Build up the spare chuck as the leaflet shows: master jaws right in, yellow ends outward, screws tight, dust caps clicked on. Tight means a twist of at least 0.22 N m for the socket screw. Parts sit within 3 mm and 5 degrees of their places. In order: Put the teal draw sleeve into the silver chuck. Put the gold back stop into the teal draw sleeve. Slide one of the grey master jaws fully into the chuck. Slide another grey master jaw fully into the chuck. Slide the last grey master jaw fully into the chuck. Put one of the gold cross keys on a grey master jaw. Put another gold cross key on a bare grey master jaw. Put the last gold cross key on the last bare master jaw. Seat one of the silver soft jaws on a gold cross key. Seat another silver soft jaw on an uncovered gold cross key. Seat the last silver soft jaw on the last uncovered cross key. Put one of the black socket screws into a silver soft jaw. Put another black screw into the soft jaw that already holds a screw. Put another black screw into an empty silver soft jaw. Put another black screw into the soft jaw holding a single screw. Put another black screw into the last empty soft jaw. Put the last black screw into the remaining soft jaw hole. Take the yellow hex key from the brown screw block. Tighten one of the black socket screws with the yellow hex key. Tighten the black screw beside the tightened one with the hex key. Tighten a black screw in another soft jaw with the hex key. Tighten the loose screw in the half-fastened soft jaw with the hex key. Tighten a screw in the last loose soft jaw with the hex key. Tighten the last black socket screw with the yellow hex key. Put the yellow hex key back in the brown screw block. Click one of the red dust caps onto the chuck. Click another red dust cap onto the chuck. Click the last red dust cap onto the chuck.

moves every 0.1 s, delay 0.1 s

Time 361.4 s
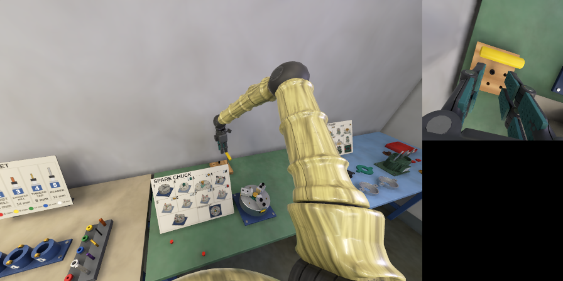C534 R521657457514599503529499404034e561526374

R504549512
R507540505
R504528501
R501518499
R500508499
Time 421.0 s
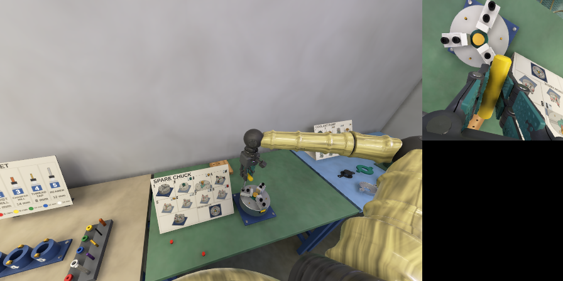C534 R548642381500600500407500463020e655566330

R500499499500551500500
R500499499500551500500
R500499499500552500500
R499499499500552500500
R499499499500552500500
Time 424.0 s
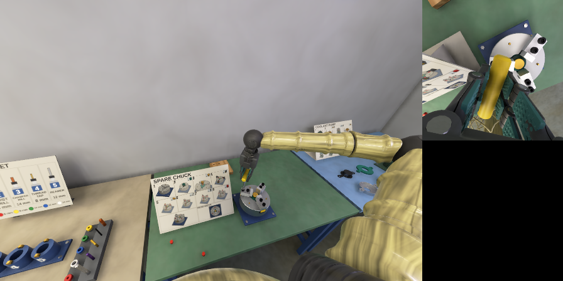C534 R547642381500600501587500451020e655565330

R499499499500509500500
R499499499500508501500
R500499499500508501500
R499499499500508500500
R499499499500499500500
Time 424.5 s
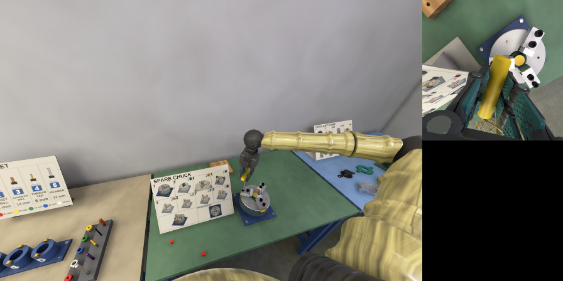C534 R548642381500600501580501440020e655565330

hold
hold
hold
hold
R499499500500491500500
R499498500500484500500
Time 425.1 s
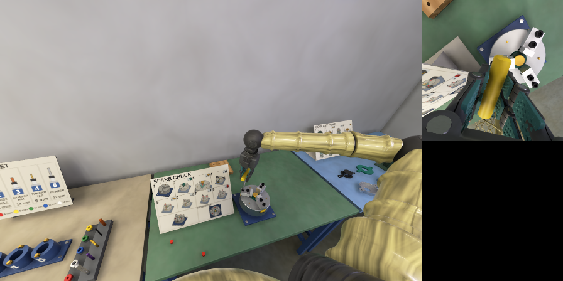C534 R548642381500600501581501441020e655565330

R499495500500488500500
R500492499
R500492499
R500494499500499500500
R500496500500492500500
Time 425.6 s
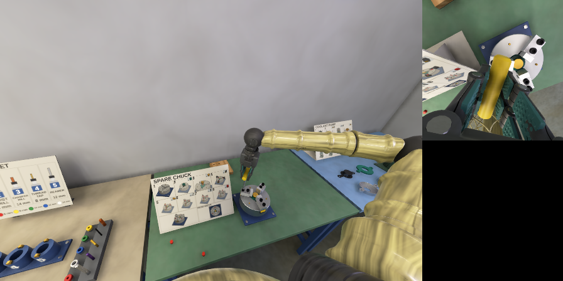C534 R548640381500600501589501454020e656565330

R500498500500483500500
R501499499500471500500
R502499499500460500500
R502499499500454500500
R502499499500452500500
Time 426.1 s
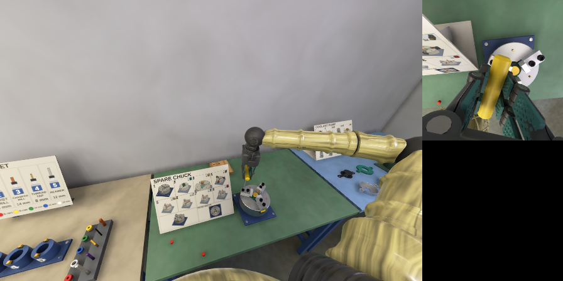C534 R548639381500600500600500495020e656565329

R502499499500451500500
R501499499500451501500
R501500499500451501500
R502500499500451500500
R502499499500450500500
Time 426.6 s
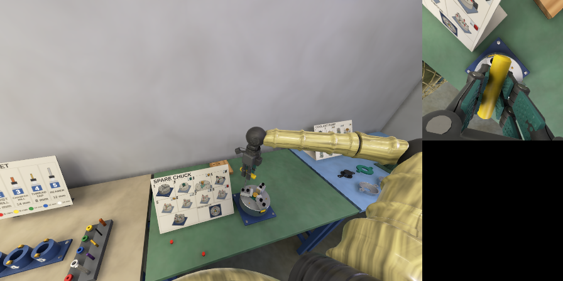C534 R550639380499600500565501576020e657566328

R501499499500449500500
R501499499500449500500
R501499499501448501500
R501499499500448501500e502505498
R502499499500448500500
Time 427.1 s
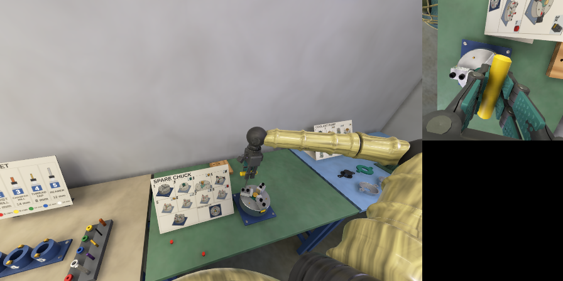C534 R551639380500600499475501597020e658567327

R502500500500449500500
R501499500501449501500
R501499499501448501500
R502499498500448500500
R502499499500448500500
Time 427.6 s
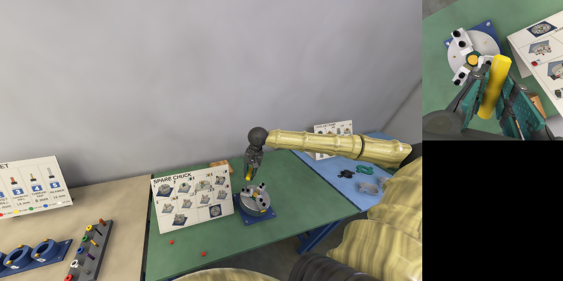C534 R552639380500600500406500534020e659568326

R501499500500448500500
R502499499501449500500
R502499499501455501500
R502499499500462501500
R501499499500472500500
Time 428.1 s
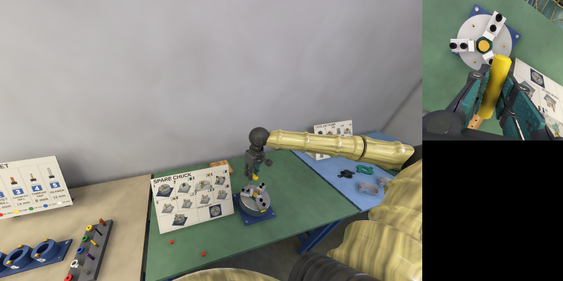C534 R553639380500600500413500451020e660569324

R501499499500481500500
R500499500500490500500
hold
hold
R499500499
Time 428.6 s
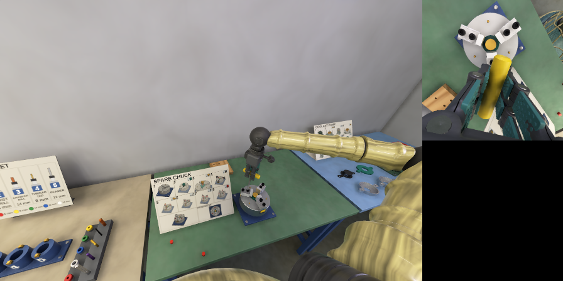C534 R554639380500600500438500422020e660570324

R500501499
R501503500
R500503500
R499503500500503500500
R499502500500519499500
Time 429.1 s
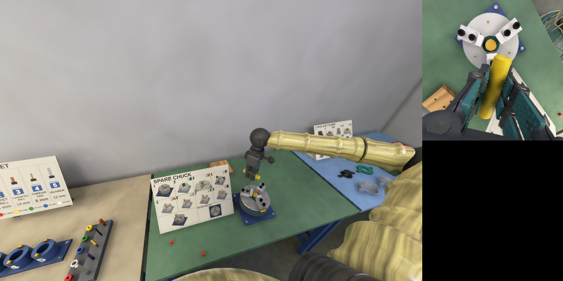C534 R554640380500600500437500422020e660570324

R500501499500539500500
R500500499500549500500
R500499499500551500500
R500499499500552500500
R500499499500552500500
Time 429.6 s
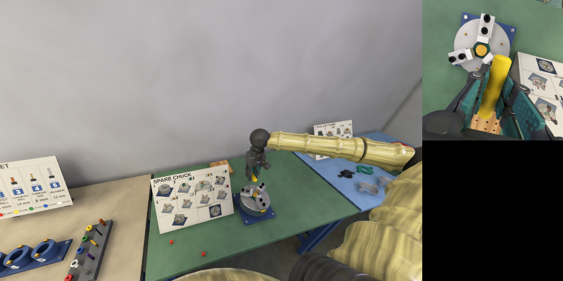C534 R554641380500600500402500478020e660570324

R500500499500552500500
R500500499500552500500
R499500499500552500500
R499500499500552500500e500504500
R499500499500552500500
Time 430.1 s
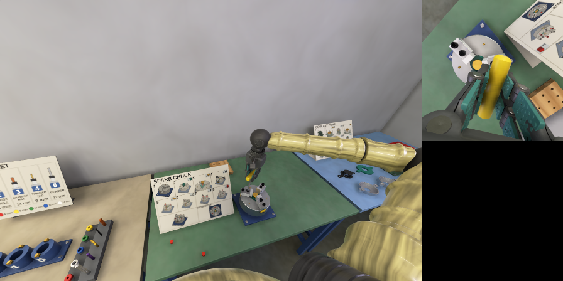C534 R555641379501600500435500576020e660570323

R499500499500551500500
R499500499500550500500
R499500499500550500500
R499500499500550500500
R499500499500549500500
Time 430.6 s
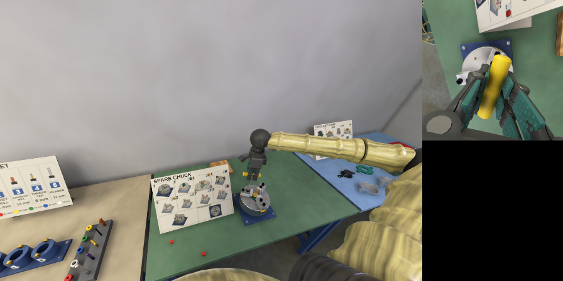C534 R555641379500600500524500597020e660571323

R498500499500549500500
R498500499500550500500
R498500499500550500500
R498500499500550500500
R498500499500550500500
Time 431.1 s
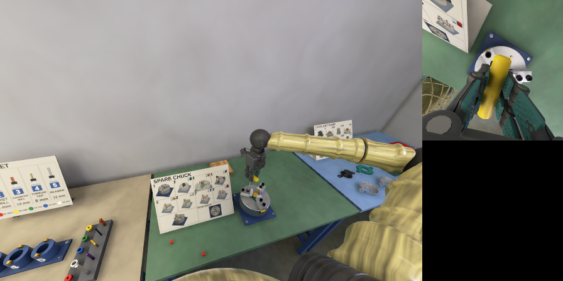C534 R554641379500600500592500539020e660571323

R498500500500550500500
R499500500500551500500
R499500500500552500500
R499500500500552500500
R498500500499552500500
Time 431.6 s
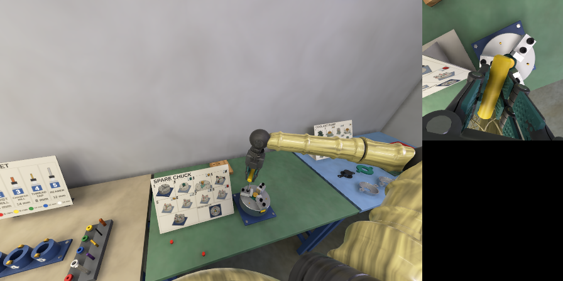C534 R554641379500600500585500447020e660570324

R499500501499552500500
R499500500500552500500
R499500500500552500500e499504501
R499500500500548500500
R499498500
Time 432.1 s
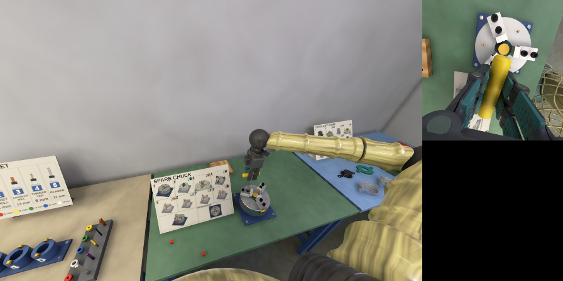C534 R554641380501600500504500400020e660570324

R499495500500502501500
R499493499500487501500
R499495499500470501500
R499498499500456500500
R500499499500450500500
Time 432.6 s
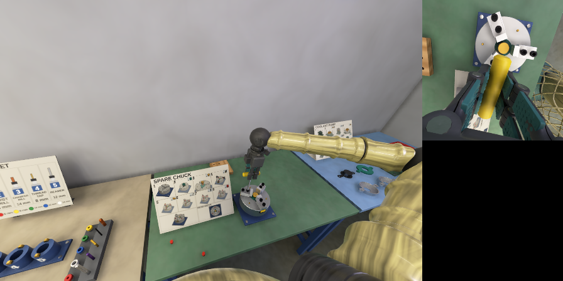C534 R554639379500600500522500402020e660571324

R500499499500449500500
R500499498501449500500
R500499498501449500500
R500500499500449500500
R500500499500448500500
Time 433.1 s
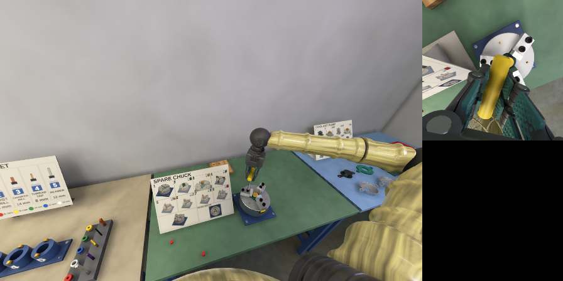C534 R554639379500600500592500462020e660570324

R500500499500448500500
R500499499500449501500
R500499499500449501500
R500499500500448500500
R500499500500448500500
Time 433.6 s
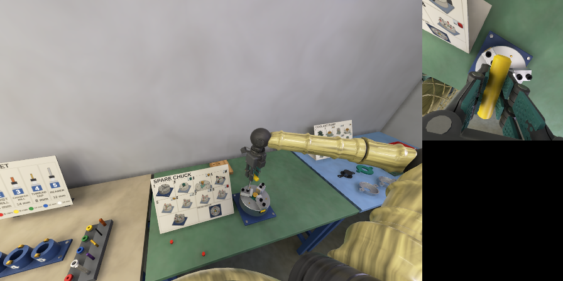C534 R554639379500600500589500546020e660571323

R500499500500449500500
R500499500500449500500
R500499500500448501500
R500499501500448501500
R500500501501449500500
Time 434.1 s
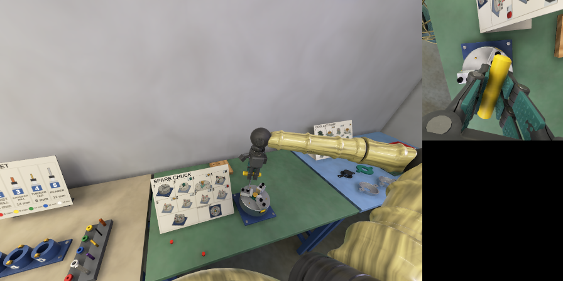C534 R555639379500600500512500599020e660570323

R499500501501449500500
R499499500500448500500
R499499500500448500500
R499499500500449500500
R499499500500449500500
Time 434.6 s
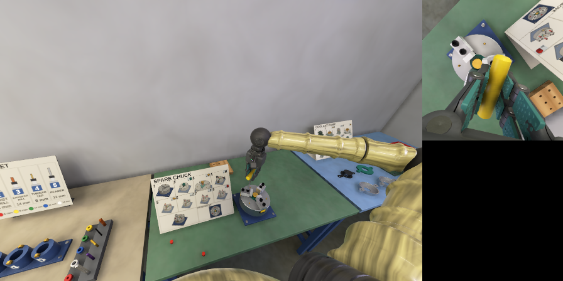C534 R555639380500600500419500559020e660570323

R499499500500448500500e500503501
R499499500500448500500
R499500500500449500500
R498499500500450501500
R498499499500466501500
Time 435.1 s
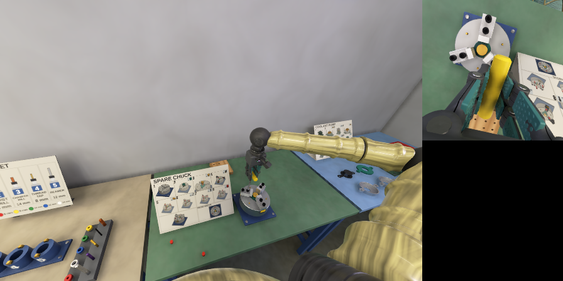C534 R554640380501600500406500467020e660571324

R499499499500487500500
hold
R499499500500500500500
hold
R500500500
R500502500
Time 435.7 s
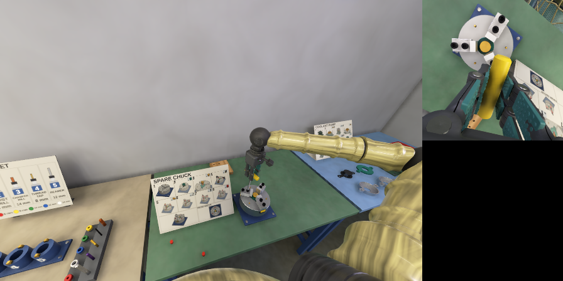C534 R554639380500600500415500448020e660570324

R500503499
R500503499
R500502499500505500500
R500501499500511500500
R500500499500525499500
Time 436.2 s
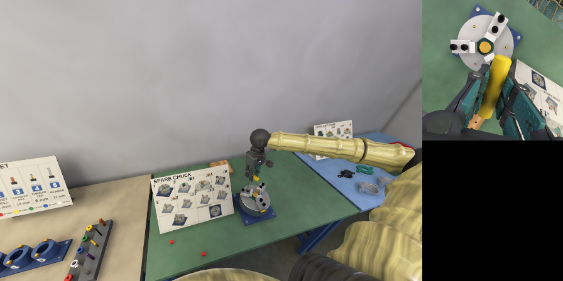C534 R555641380500600500412500452020e660571324

R500500499500541499500
R500500500500549499500
R500500500500551499500
R500500499500552500500
R500500499500552500500
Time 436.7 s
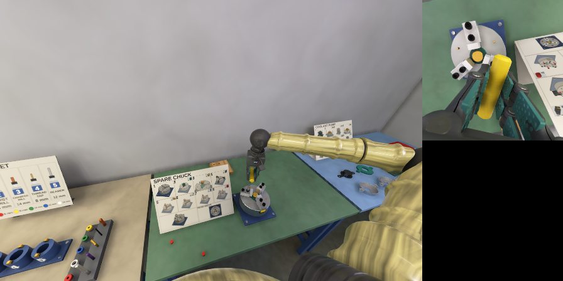C534 R555641380500600500405500530020e660571324

R500500499500552500500
R500500499500552499500
R499500499500551499500
R499500499500551499500
R499500499500552500500
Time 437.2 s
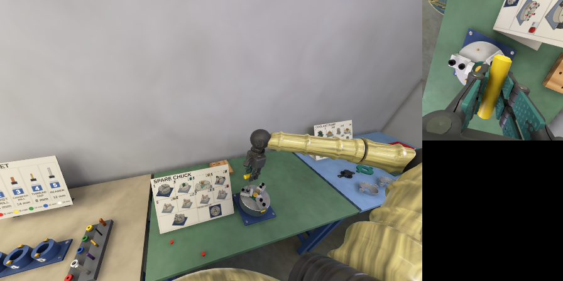C534 R555641379500600500471500596020e660571323

R500500499500552500500
R499500499500552499500
R499500499500552499500
R499500499500551499500
R499500499500551499500
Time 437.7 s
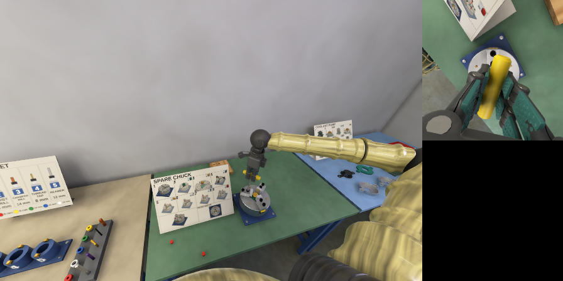C534 R555641379500600500563500578020e660571323

R499500499500552499500
R499500499500552499500
R498500500500552499500e500502502
R499500500500551499500
R499500500500551499500
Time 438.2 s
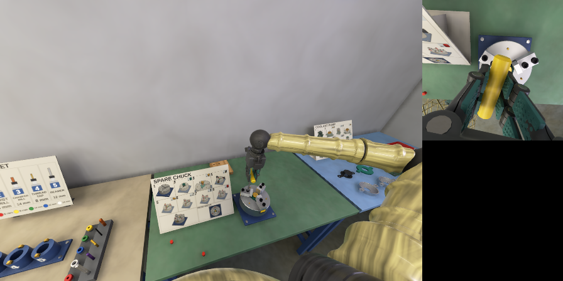C534 R554641379500600500600500501020e660571323

R499500500500552499500
R499500500500552499500
R499500500499552500500
R499500501499552500500
R499500500499551499500
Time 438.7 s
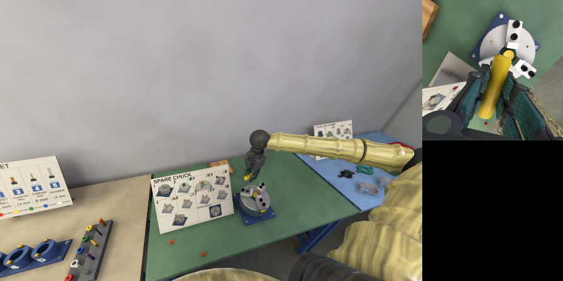C534 R554642379500600500549500413020e660571324

R499500500500551499500
R500498500500538500500
R500496500500513500500
R500494499500495500500
R499494499500479500500
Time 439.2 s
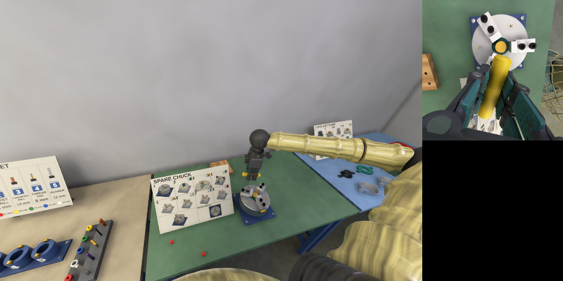C534 R554641380500600500493500400020e660571324

R499497499500462500500
R499498499500451500500
R500499499500449500500
R500499498500449500500
R500500498500449501500
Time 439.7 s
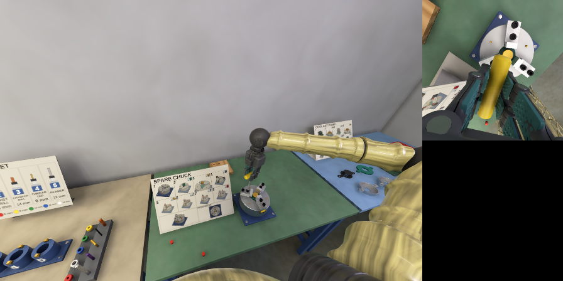C534 R554640379500600500564500423020e660570324

R500500499500448501500
R500499499500448500500
R500499499501449500500
R500499499501449500500
R500499499500448500500
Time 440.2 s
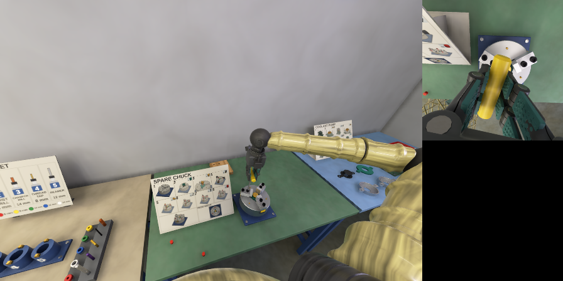C534 R554640379500600500600500509020e660571323

R500499499500448500500
R500499500500449501500
R500499500500449501500
R500499500500449500500
R500500500500448500500
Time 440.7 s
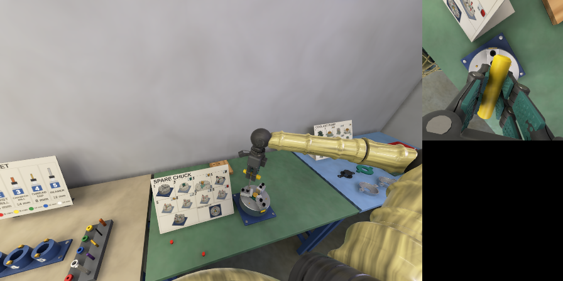C534 R555640379500600500549500587020e661571323

R500500501500448500500
R500499501500449500500e500504501
R500499500500449500500
R500500500500449500500
R499499501501448501500
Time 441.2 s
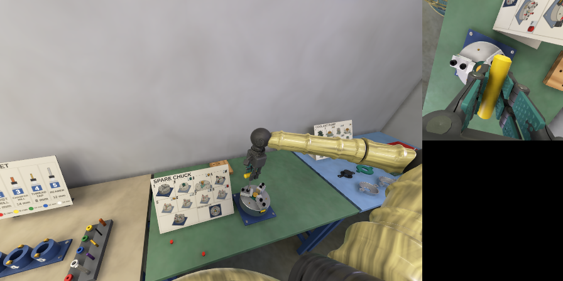C534 R555640379500600500456500590020e660572323

R498499500500448501500
R498499500500449500500
R499499500500449500500
R499499500500448500500
R499499500501448500500
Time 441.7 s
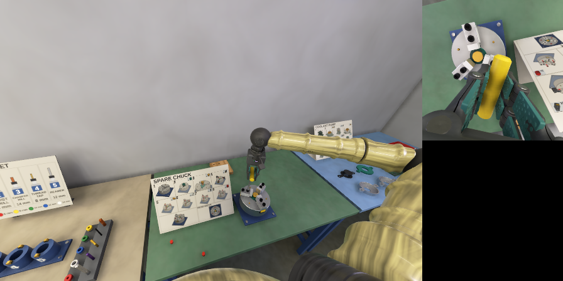C534 R555640380500600500401500514020e660571323

R498499500501449500500
R498499500500457500500
R499499500500476500500
hold
hold
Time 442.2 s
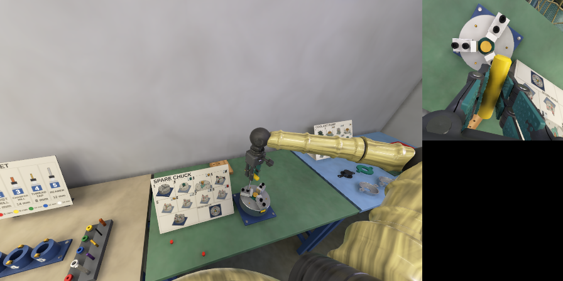C534 R554640380500600500415500447020e660570324

R499499499500500500500
R499500499
R500501499
R500503499500501500500
R500503500
R500503500500502500500
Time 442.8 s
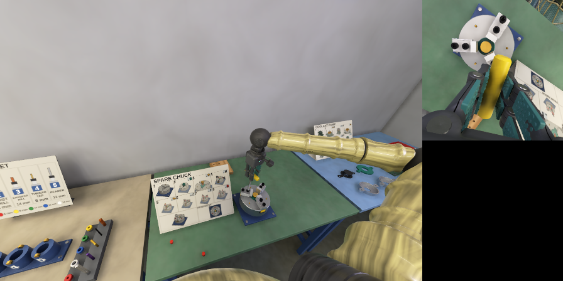C534 R555640380500600500415500448020e660571323

R499502500500507500500
R500501499500517499500
R500500499500533499500
R500499499500546499500
R500499499500551499500
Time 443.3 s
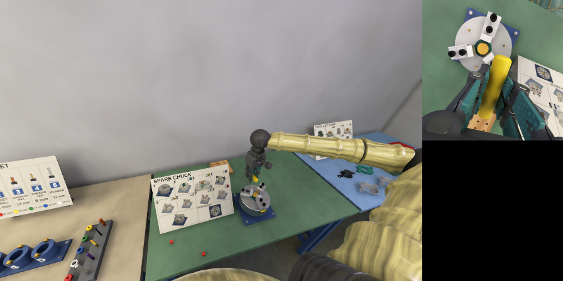C534 R555641380500600500404500473020e660571323

R500499499500552500500
R500499499500552500500
R500499499500552500500
R500499499500551499500
R500499499500551499500
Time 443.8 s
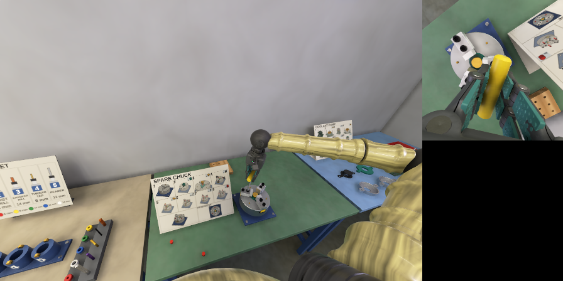C534 R555642379500600500423500564020e660571323

R499499499500552500500
R499499498500552500500
R499499498500552499500
R499500499500552499500
R499500499500552500500
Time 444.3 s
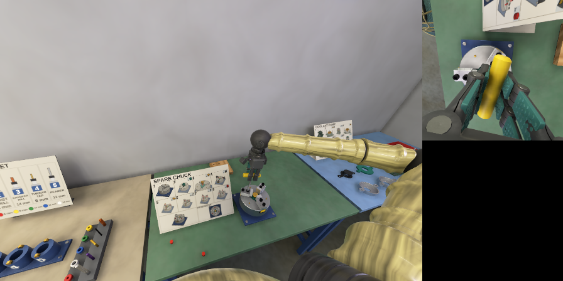C534 R555642379500600500510500600020e660571323

R499500499500551500500
R498499499500551500500
R498499499500552499500
R498500500499552499500
R498500500500552500500e500503501
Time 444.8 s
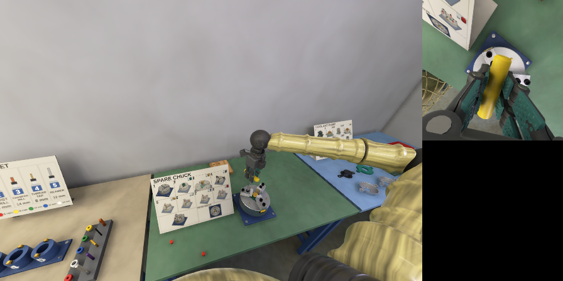C534 R554642379500600500588500548020e660570323

R499499500500552500500
R499499500500551500500
R499499500500551500500
R498500500500552499500
R499500500500552499500
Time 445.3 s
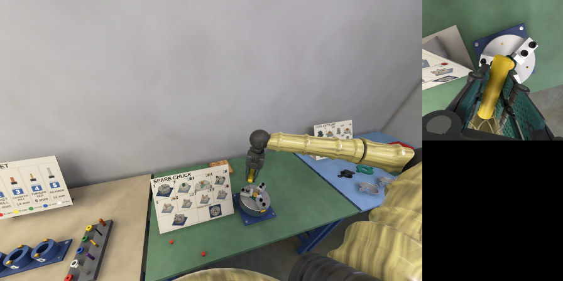C534 R554642379500600500589500455020e660571323

R499500500500552500500
R500499501500552500500
R500499501500551500500
R499499501500547500500
R499497500500526499500
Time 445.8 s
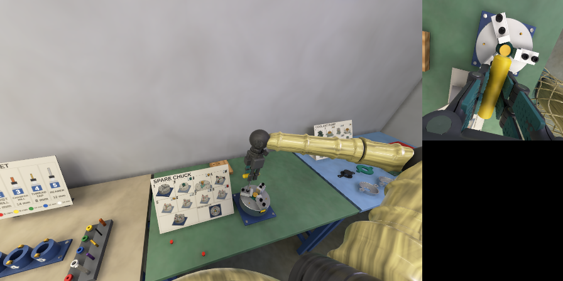C534 R554642379500600500513500401020e660570324

R499495500500502500500
R499493499500487500500
R499495498500470500500
R499498498500456500500
R500500499500450501500
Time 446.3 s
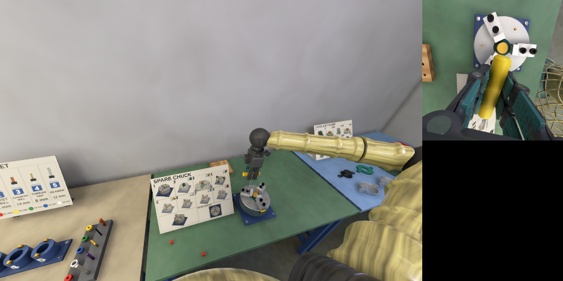C534 R554640379500600500513500401020e660570324

R500500499500449501500
R500499499501449500500
R499499498501449500500
R499499498500449500500
R500499499500449500500
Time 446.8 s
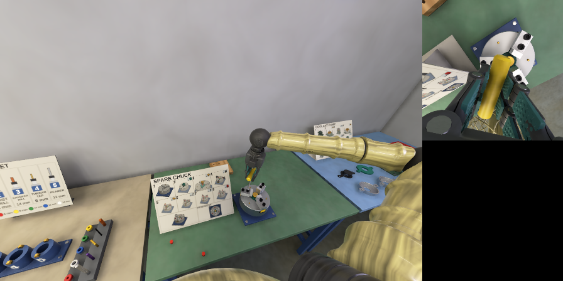C534 R554640379500600500588500453020e660570324

R501499499500448501500
R501500499500448501500
R500500499500449500500
R500499499500449500500
R500499500500448500500
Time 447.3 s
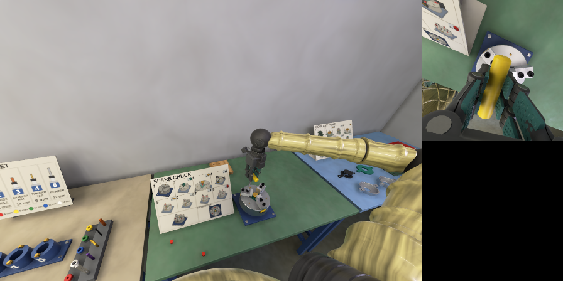C534 R554640379500600500589500546020e660571323

R501499500500448500500
R500499500501449500500
R500499500500449501500
R500499500500448500500e502503499
R500499501500448500500
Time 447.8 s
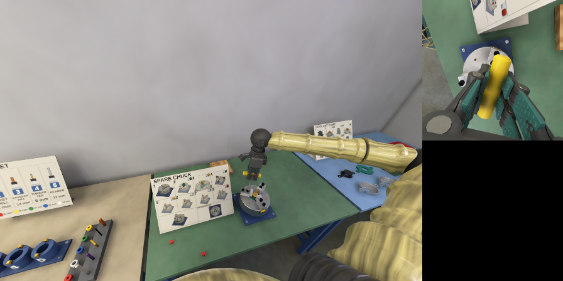C534 R555640379500600500512500599020e661571323

R499500501500449500500
R499499501500449501500
R499499500500448500500
R499499500500448500500
R499500500500449500500
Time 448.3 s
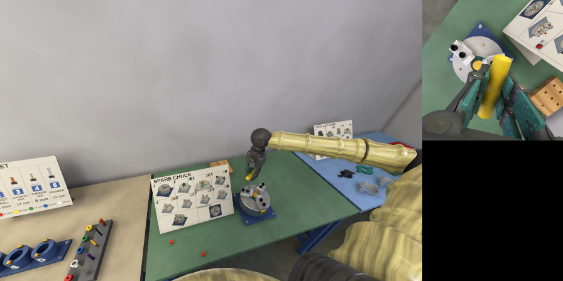C534 R555640379500600500425500566020e660571323

R499500500500449501500
R499499500501448501500
R499499500501448500500
R498499500500450500500
R498499500500466500500
